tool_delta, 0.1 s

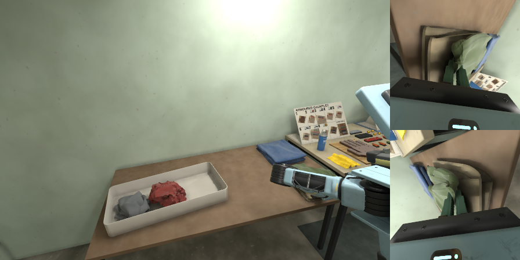R 824 848 942, -26 62 74, 11 78 -61, 7. L 644 848 908, -3 62 79, -11 -78 61, 8. Base. Camera 906, -4 40 92, 100 9 0

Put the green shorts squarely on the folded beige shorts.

R501513492500500500515 L499487492500500500498 B500500500
